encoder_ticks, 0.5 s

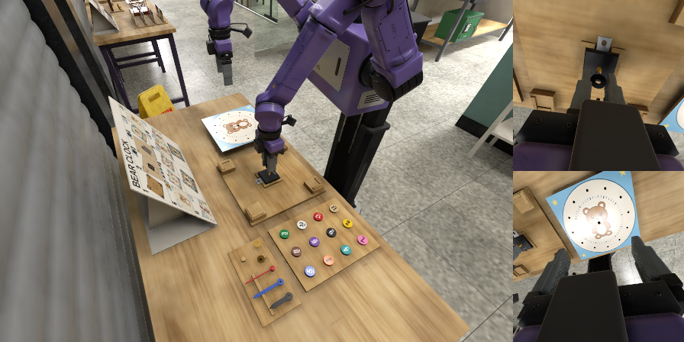R joints 139 24 53 97 107 91 -154, 481 -91 254, 0 0 -100, 0 -100 0, 94. L joints 150 1 7 121 -2 -35 34, 424 212 75, -1 2 -100, 16 -99 -2, 23. Torso joints 730. Base. Camera 636 738 646, -21 -65 -73, -95 32 -2
3633,2316,2647,3150,3263,3084,292,94,3754,2056,2130,3427,2024,1652,2433,23,730,0,0,2048

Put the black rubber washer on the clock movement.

3633,2314,2648,3148,3263,3084,292,94,3720,1978,2138,3402,2011,1641,2498,19,730,0,0,2048
